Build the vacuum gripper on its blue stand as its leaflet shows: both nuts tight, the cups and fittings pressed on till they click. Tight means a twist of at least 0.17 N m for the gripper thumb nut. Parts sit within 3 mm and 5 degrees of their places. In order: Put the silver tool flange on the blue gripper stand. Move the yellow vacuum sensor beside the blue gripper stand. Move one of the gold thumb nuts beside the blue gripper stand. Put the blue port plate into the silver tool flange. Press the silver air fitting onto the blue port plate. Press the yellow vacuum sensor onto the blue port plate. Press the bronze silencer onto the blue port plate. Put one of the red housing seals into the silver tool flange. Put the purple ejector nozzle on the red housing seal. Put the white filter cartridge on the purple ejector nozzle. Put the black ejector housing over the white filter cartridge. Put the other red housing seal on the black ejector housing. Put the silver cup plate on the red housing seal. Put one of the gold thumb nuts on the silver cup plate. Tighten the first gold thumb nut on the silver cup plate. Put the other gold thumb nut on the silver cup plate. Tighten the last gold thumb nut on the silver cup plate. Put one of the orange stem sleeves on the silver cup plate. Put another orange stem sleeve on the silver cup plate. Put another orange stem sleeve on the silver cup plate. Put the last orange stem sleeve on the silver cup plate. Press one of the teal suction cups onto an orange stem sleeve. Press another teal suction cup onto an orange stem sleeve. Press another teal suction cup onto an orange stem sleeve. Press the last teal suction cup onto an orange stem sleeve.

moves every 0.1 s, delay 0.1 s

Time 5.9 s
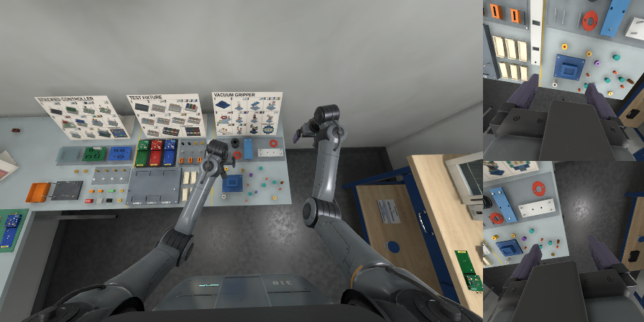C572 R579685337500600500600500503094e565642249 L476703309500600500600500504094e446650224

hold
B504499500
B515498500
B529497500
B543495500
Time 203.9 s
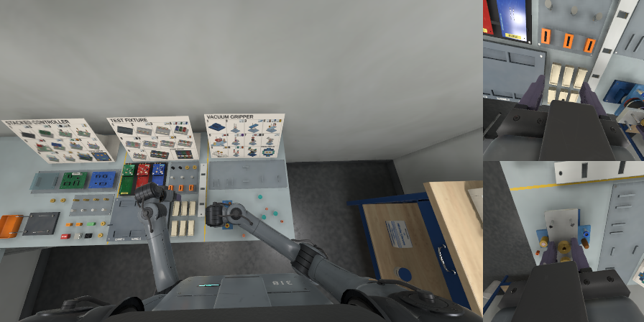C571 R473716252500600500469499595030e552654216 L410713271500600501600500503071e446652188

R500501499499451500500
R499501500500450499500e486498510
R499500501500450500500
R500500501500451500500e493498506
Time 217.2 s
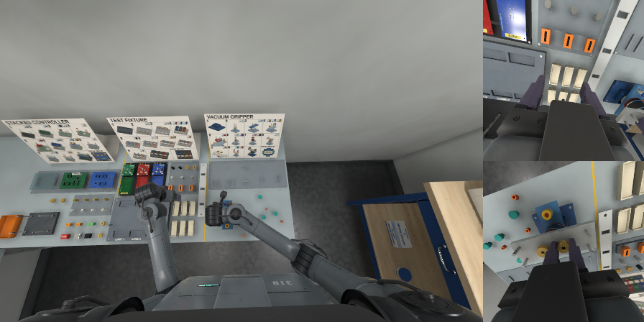C571 R473716251500600500406500535023e554654214 L410713272500600501600500503071e446652188

R499501499500551500500
R499501500499551500500
R500501500499551501500
R500501499500551500500
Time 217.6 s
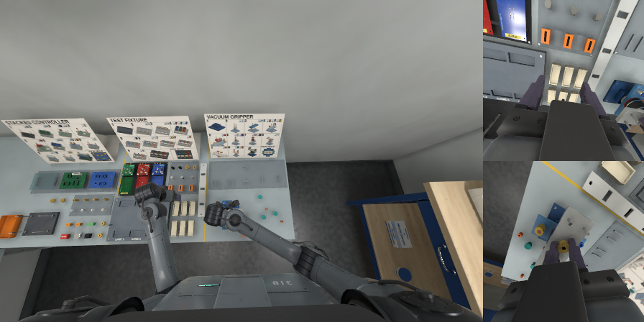C571 R473716252500600500449500586023e555654213 L410713272500600501600500503071e446652188

R499501499500550500500
R499500500500550500500
R499500500500550501500
R499500500500551501500
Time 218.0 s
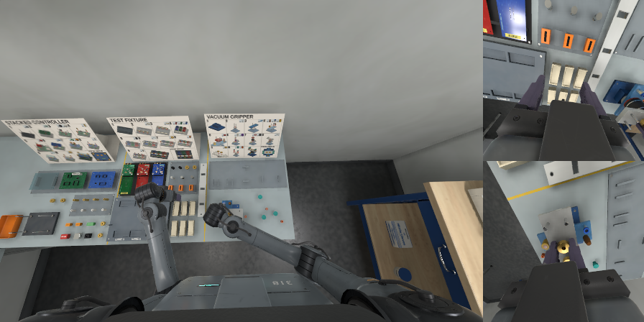C571 R473716252500600500524500597023e556654213 L410713271500600501600500503071e446652188

R499500500500550500500
R499500500500550500500
R499500500500550500500e490499502
R499500500500550501500
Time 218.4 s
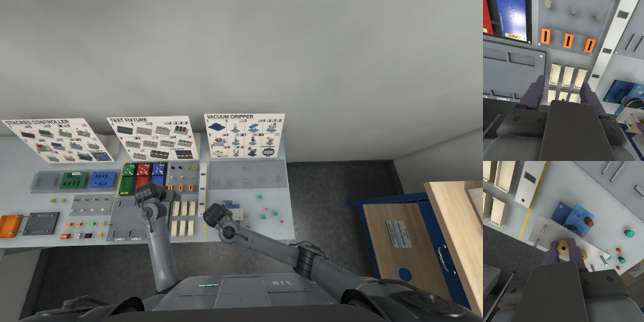C571 R474716253500600500585500553023e553654214 L410713271500600501600500503071e446652188

R499500500500550500500
R499500500500550500500
R500500500500550500500
R500500500500550501500
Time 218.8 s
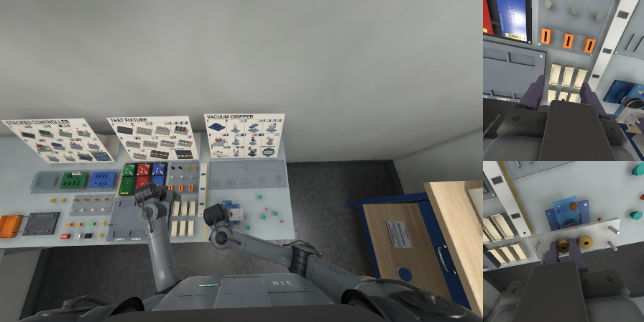C571 R475716252500600500598500478023e548654215 L410713271500600501600500503071e446652188

R500500500500550500500
R500500500500550500500e490499500
R500500500500550500500e498500499
R500500500500549500500e500500499
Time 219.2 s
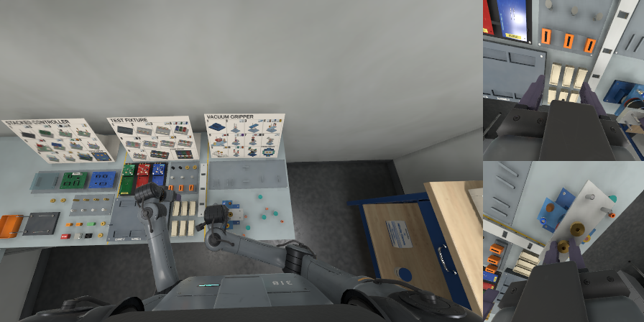C571 R475716252500600500555500416023e545653215 L410713271500600501600500503071e446652188

R500500500500550500500e500500499
R500500500500550500500e500500501
R500500500500550500500e500500500
R500499499500550500500e501500501
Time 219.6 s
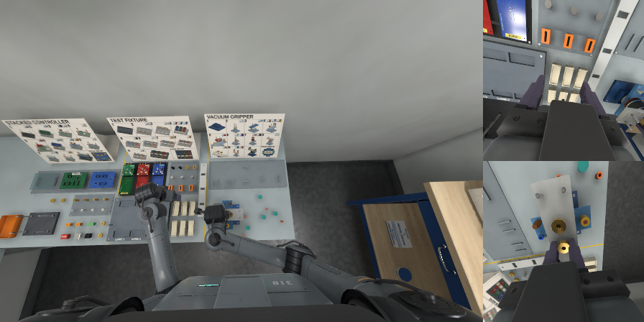C571 R475716251500600500472500404023e545653215 L410713271500600501600500503071e446652188

R500499500500548500500e501500500
R500500500500536500500
R500500500500522500500e498500500
R500500500500511500500
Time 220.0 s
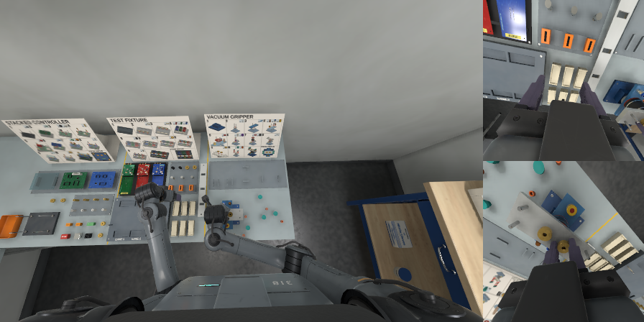C571 R474716250500600500433500426023e544653214 L410713271500600501600500503071e446652188

hold
hold
R500500500500500500514
R500500499500500500508
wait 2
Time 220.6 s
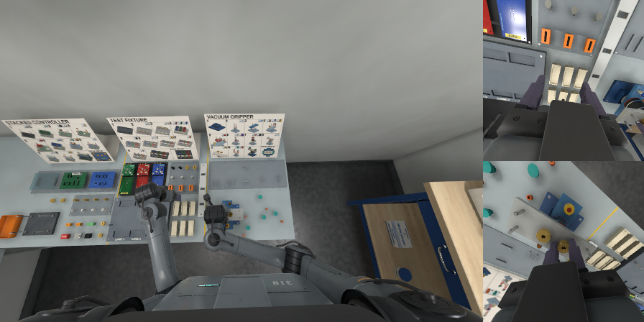C571 R474716250500600500430500428023e544653214 L410713272500600501600500503071e446652188

hold
hold
R500500501500498500500
R500500501500492500500
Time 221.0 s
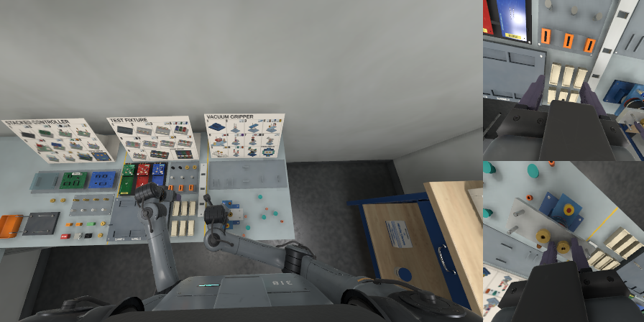C571 R474716250500600500430500428031e544653214 L410713271500600501600500503071e446652188

R500500500500484500500
R500500500500470500500
R500500500500457500500
R500500501500451500500
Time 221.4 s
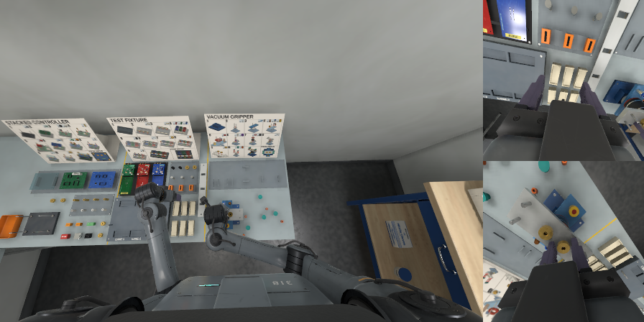C571 R474716250500600500460500408031e548654215 L410713271500600501600500503071e446652188

R500500500500450500500
R500500500500450501500
R501500500500450501500
R500500500500450500500
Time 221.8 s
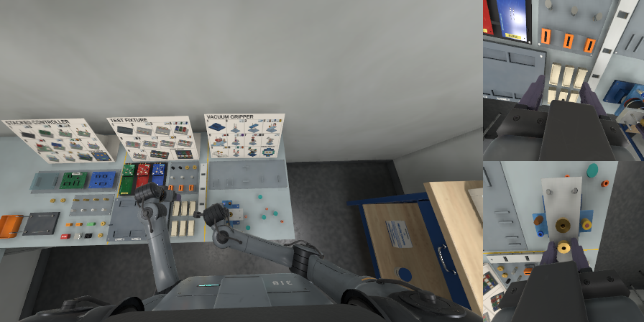C571 R475716251500600500544500410031e552654214 L410713271500600501600500503071e446652188

R500500500500451500500
R499500500500451500500
R500500500500450500500
R500500500499450500500
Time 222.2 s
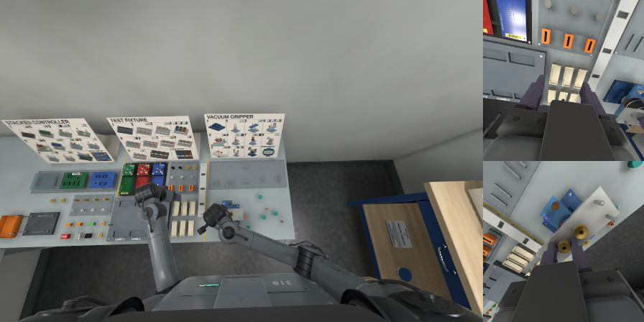C571 R475716252500600501591500458031e555654214 L410713271500600501600500503071e446652188

R500500500499451500500
R499500499500450500500
R500500500500450500500
R500500501500451500500
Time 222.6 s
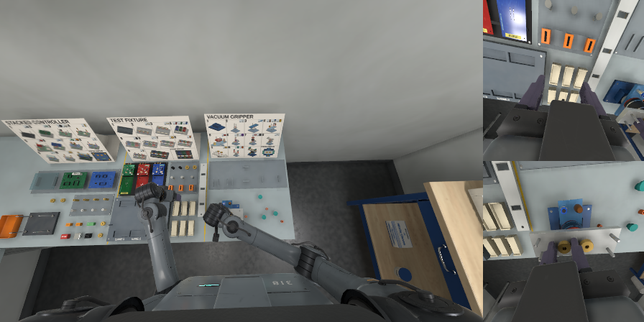C571 R474716252500600500594500533031e556654213 L410713271500600501600500503071e446652188

R500500500500450500500
R500500500500450500500
R500500500499450500500
R500500500499450500500
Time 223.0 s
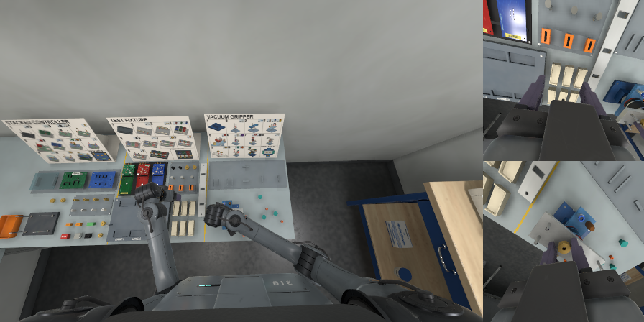C571 R473716252500600500536500593031e555654214 L410713271500600501600500503071e446652188

R500500500500451500500
R500500500500451500500
R500500501500450500500e490499508
R499500500500450500500
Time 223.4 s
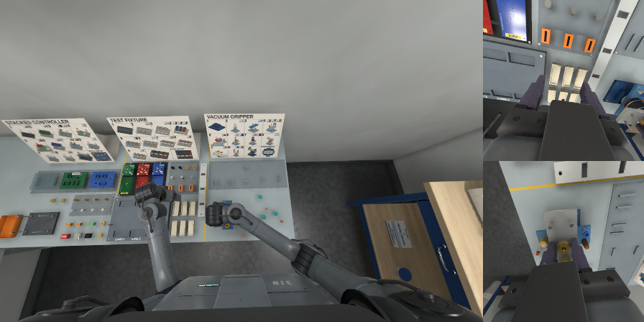C571 R473716252500600500470500595031e552654216 L410713271500600501600500503071e446652188

R500500500500450500500
R500500499500450500500
R501500500500450499500
R500499501500451499500e493498505
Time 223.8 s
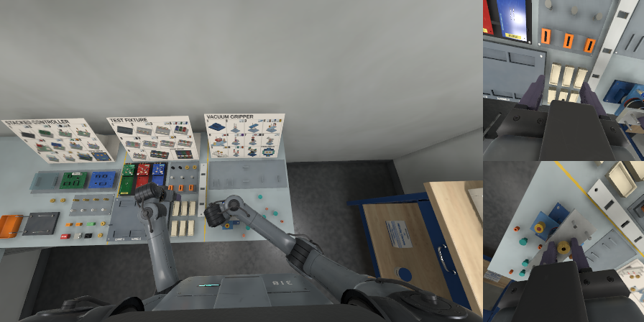C571 R473716251500600500412499547031e548653221 L410713271500600501600500503071e446652188

R499499500500451500500e498499499
R501501499499450500500e500500498
R501501500500450500500e500500500
R500500500500450500500e500500500
